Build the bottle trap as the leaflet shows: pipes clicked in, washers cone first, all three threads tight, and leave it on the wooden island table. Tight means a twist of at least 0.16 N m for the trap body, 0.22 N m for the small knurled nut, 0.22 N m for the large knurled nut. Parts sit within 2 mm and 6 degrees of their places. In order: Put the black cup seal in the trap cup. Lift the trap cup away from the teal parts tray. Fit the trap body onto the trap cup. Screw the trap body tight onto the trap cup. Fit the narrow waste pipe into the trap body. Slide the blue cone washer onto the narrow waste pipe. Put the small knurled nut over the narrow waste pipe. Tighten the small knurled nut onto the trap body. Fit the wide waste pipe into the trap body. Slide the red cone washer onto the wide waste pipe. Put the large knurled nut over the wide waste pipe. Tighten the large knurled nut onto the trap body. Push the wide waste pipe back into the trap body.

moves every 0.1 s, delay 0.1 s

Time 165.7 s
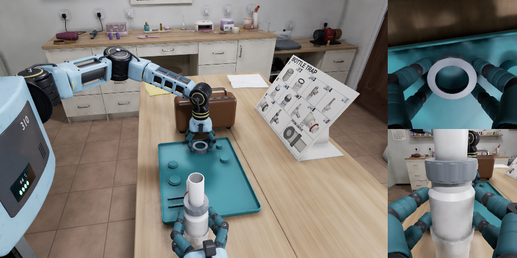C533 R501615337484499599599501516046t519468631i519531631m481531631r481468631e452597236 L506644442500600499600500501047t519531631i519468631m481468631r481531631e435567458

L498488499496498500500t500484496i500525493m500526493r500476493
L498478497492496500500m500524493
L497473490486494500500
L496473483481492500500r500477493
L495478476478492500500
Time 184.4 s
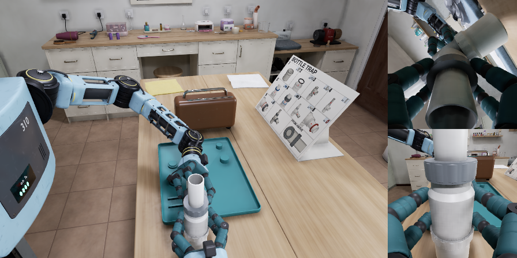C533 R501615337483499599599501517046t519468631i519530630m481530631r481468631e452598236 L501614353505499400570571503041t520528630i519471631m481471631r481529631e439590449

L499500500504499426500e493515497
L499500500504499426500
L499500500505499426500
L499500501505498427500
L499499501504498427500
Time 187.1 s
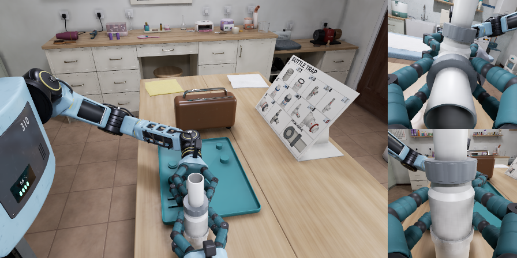C533 R501615337483499599599501517046t519468631i519530630m481530631r481468631e452598236 L502616353505501400405471494047t520531630i519468631m481468631r481532631e428613439

L499500500497500562500t499510500i500491500m500491500r500510500
L498500500496500567500t499507500i500493500r500507500
L499500501496499569500t499503500i500498500m500498500r500502500
L499499501496499569500e507484510
L499499501496500569500e508482510
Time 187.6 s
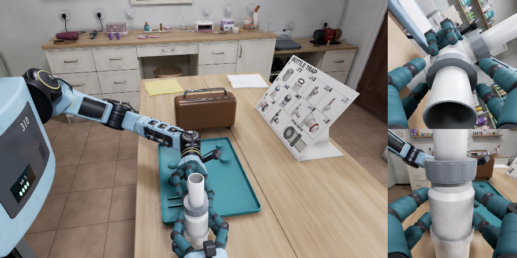C533 R501615337484499599599501516046t519468631i519530630m481530631r481468631e452598236 L501616353505500400456410497063t519540630i519460631m481460631r481540631e430610442

L499499500496500569500
L499500500496500570500
L499500500497500569500
L498499501496500569500
L499499501496500569500
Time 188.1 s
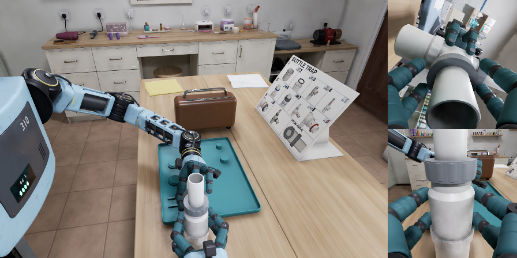C533 R501615337484499599599501516046t519468631i519530630m481530631r481468631e452597236 L500616352505500400558419503063t519540631i519460631m481460631r481540631e433602446

L498499501496501569500
L499499500496501569500
L499499500496500569500e510482504
L499499500497500569500
L499499501496500570500
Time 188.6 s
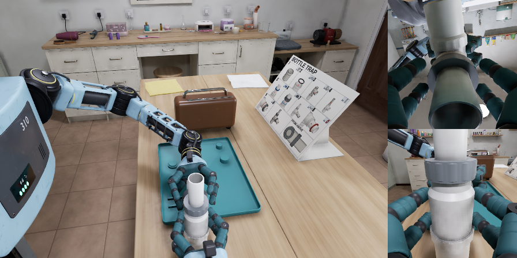C533 R501615337484499599599501516046t519468631i519530630m481530631r481468631e452597236 L500614352506499400600494506063t519540631i519460631m481460631r481540631e435597448

L499499501496501569500
L499500501496500569500
L499500500496500569500
L499499500496500569500
L499499500496501569500e510482499
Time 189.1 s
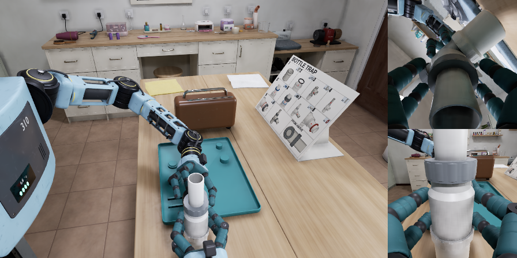C533 R501615337484499599599501516046t519468631i519530630m481530631r481468631e452597236 L501614353507499400561579503063t519540631i519460631m481460631r481540631e438590449

L499499500496501569500e511481498
L499499500496500569500
L499500500496500569500
L499500500496500569500
L499499501496500569500
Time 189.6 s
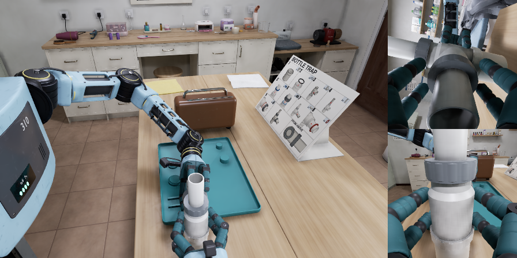C533 R501615337484499599599501516046t519468631i519530630m481530631r481468631e452597236 L502614353507500400459591497063t519540631i519460631m481460631r481540631e442582449

L499499501497500558500
L499499501498500537500
L498500500
hold
hold
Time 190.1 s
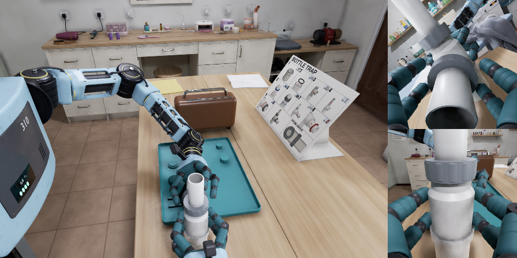C533 R501615337484499599599501516046t519468631i519530630m481530631r481468631e452597236 L502615353507501400419559495063t519540631i519460631m481460631r481540631e444579449

hold
Lt500493500i500506500m500506500r500494500
Lt500487500i500512500m500512500r500488500
L499499500500500499500i500512500m500512500r500488500
L499499500500500495500i500508500m500508500r500493500
L499499500501500476500t500494499i500510498m500511498r500490498
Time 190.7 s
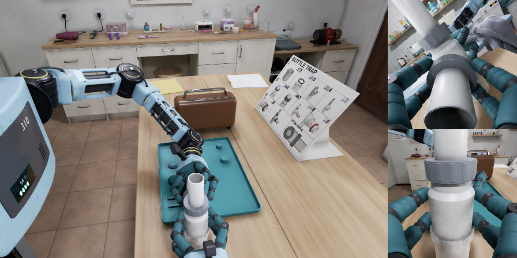C533 R501615337484499599599501516046t519468631i519530630m481530631r481468631e452597236 L502615353507501400419559495045t519530631i519469631m481468631r481531631e444579449

L499499500503500454500t500485496i500524493m500525493r500476493
L499499500504500438500t500476492i500536485m500537485r500464485e495512501
L498500501504500430500r500464486e494514501
L498500501504500427500i500534486
L498500500504500426500r500465486
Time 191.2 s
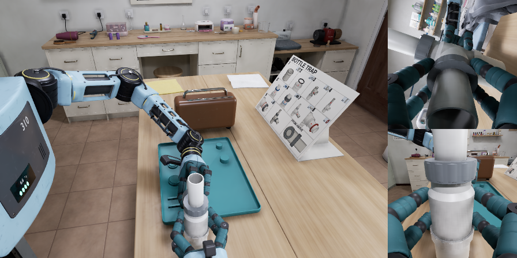C533 R501615337484499599599501516046t519468631i519530630m481530631r481468631e452597236 L502614353507500400476597498040t519528630i519472630m481471631r481529631e442583449

L499500500505500426500
L499500500505500426500
L499500500505500426500
L499499501505500426500
L499499501505499426500e493515498
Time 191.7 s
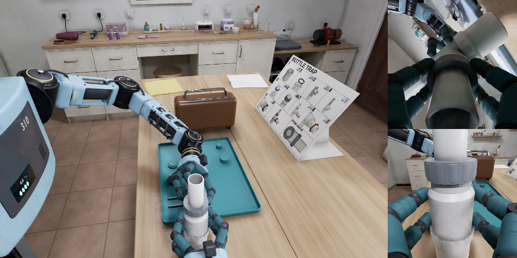C533 R501615337483499599599501517046t519468631i519530630m481530631r481468631e452598236 L500614352505499400579562503040t519528630i519472630m481471631r481529631e438592449

L499500500504499426500e493514498
L499500500504499426500
L499500500504499426500
L499499500505499426500
L499499500505499426500
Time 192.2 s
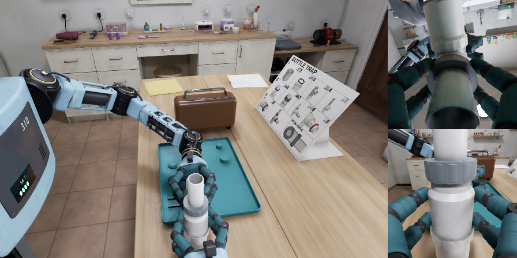C533 R501615337483499599599501517046t519468631i519530630m481530631r481468631e452598236 L500615352504499400593463504040t519528630i519472630m481471631r481529631e435598447

L499499500504499426500
L499500500504499426500
L499500500504499426500
L499500500504499426500e492515493
L498499500503499426500e493515492
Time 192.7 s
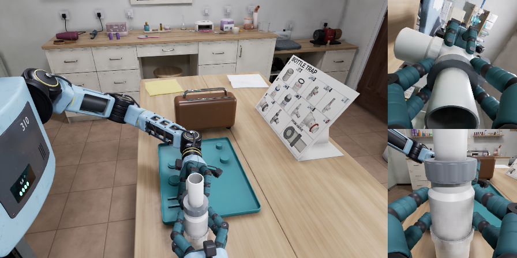C533 R501615337483499599599501517046t519468631i519530630m481530631r481468631e452598236 L500616352504501400525403500040t519528630i519472631m481471631r481529631e433604445

L498500500503499430500
L498500500502499449500
hold
hold
L499499501500499496500
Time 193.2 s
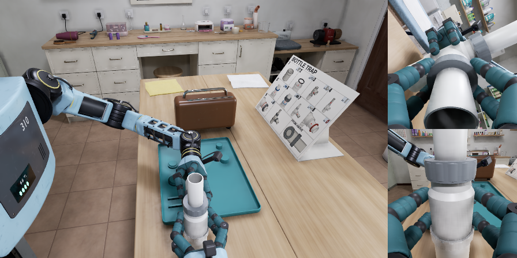C533 R501615337483499598598501517046t519468631i519530630m481530631r481468631e452598236 L501616352505501400452412497040t519528630i519472631m481471631r481529630e430609442

hold
hold
hold
L499499500501500483500
L499499500502500468500
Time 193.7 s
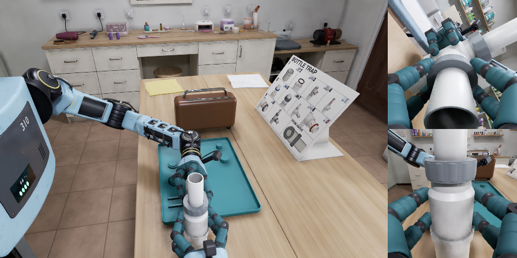C533 R501615337483499599599501517046t519468631i519530630m481530631r481468631e452598236 L501616352505501400450413497040t519528630i519472631m481471631r481529630e430609442

L499500500502500469500
Lt499476492i501536485m501536485r501463484
R499499500500501500500 L498500500500499491500t498475491i500538484m500537484
Lt497477493i500537485m500535486r500465486
L499499500t498477492i500537484m500535484r500465485
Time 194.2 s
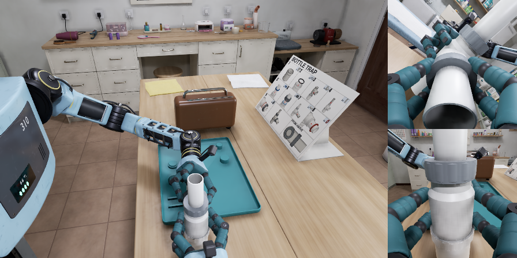C533 R502615336483499599599500517046t519468631i519530630m481530631r481468631e452598236 L501616352505501400427432496039t521526630i519471631m481473631r481527630e429611441

L499499500t497476492i500538484m500536484r500464485
L499499500501500497500t497479493i500534486m500532487r500468488
L499499500501500491500
L499500500501499489500t497481494i500532488m500530489r500470489
L499500500501499491500t497478493i500536486m500534486r500467487
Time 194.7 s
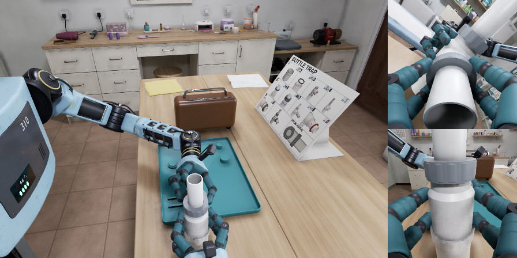C533 R502615336483499599599500517046t519468631i519530630m481531631r481468631e452597236 L501616352505501400424435496039t521525630i519471631m481472631r481527631e429611441

Lt497483495i500530490m500528490r500473491
Lt497481495i500532489m500530489r500471490
Lt497482494i500531489m500529489
L499499499i500530490m500528490r500472491
L499499499500499498500
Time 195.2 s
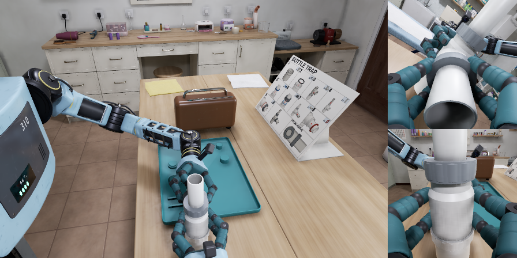C533 R502615336483499599599500517040t519471630i519527630m481528630r481471630e452597236 L501616352505501400420440495037t521525630i519472631m481473631r481527631e429612440

Rt500525492i500466487m500465486r500534487 L499499499500499495500t497480494i500532489r500471490
L499499499500499492500t497480494i500533487m500531488r500469488
Rt500524492i500468487m500466487r500533488 Lt497499500i500506498m500505499r500495499
Lt497492498i500517495m500515496r500485496
Rt500523493i500468487m500467487r500531489 Lt497485496i500527491m500525492r500474492
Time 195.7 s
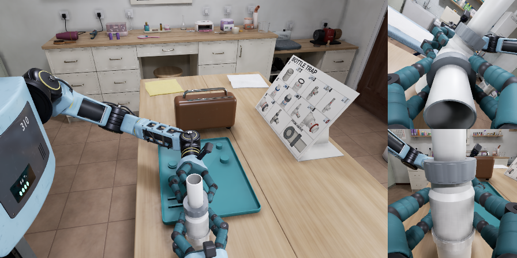C533 R502615336483499599599500517040t518471630i519527630m481529631r481472630e452597236 L502616353506501400417444495042t522527631i519469631m481472631r481528631e429612440

Rt500522493r500530489 L499499498500500498500t497477492i500537486m500535486r500465486
Ri500469488 Lt497475491i500539484m500537484r500463484
Rt500522494r500530490 Lt497478492i500535486m500533486r500466486
L498499499i500535486m500533486
Rm500468488r500529490 L498499499500500495500t497480494i500534488m500532488r500469488
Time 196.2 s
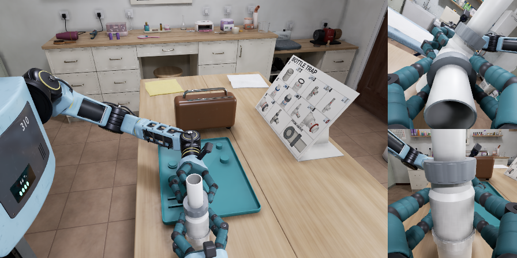C533 R502615336484499599599500516040t518472630i519527630m481529631r481473630e452597236 L502616352505501400416446495038t522525630i519471631m481473631r481527631e429612440

L498499499501500488500r500468488
L498499498501500485500t497480494i500534487m500532487r500467488
Lt497482494i500532488m500529488r500469489
Lt497480493i500535486m500532487r500468487
Rt501521494i500470489m500468488r500528490 Lt496482495i500532490m500529490r500471490
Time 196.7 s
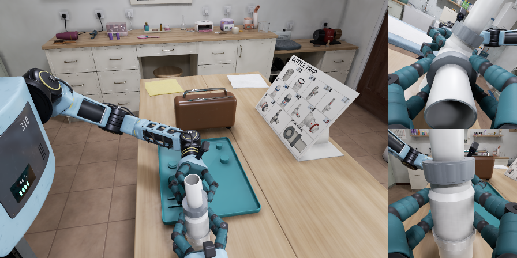C533 R502615336483499599599500517040t518471630i519527630m481529631r481473630e452597236 L502616353505501400410456495038t523525630i519470631m481474631r481527631e428613440

L499499498500499498500i500531490
Lt495499501i500506499m500502500r500496500
Lt496496499i500509497m500508498r500492498
L499499499500500498500t496489497i500519494m500517495r500483495
L498499499500500495500t497481494i500530490m500528490r500473491
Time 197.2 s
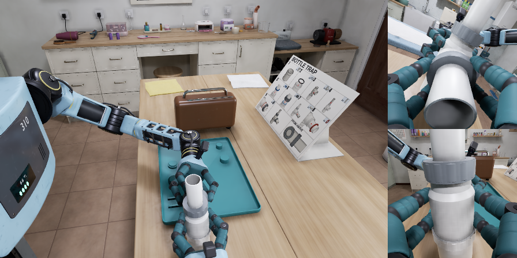C533 R502615336483499599599500517040t518471630i519527630m481529631r481473630e452597236 L502616352506501400410457494044t521528631i519468631m481472631r481528631e428613439

L499499499501500492500t497477492i500536487m500533487r500467487
Lt497474491i500539485m500537484r500464485
L499498499500499495500
L498499499500499497500t494481495i500532490m500527490r500473491
Lt494486496i500522493m500517494r500483495
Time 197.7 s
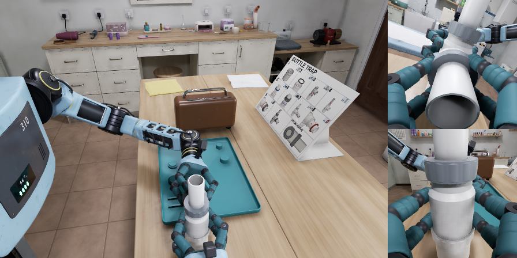C533 R502615336483499599599502517040t519472630i519528631m481529631r481471630e452597236 L502616353506501400407464494038t524525631i519472631m481479630r481521629e428613439

Rt500521494r500530490 L498499498t495487497i500520495m500514496r500488497
Rm500470489 Lt495485496i500522495m500514496r500489497
L499498498500500495500t497484496i500525493m500516495r500486496
Ri500470489m500471490 L499498498500500482500t496480494i500531491m500521493r500481494
Rt499519495r500529491 L499498498501500476500i500533490m500521492r500480493
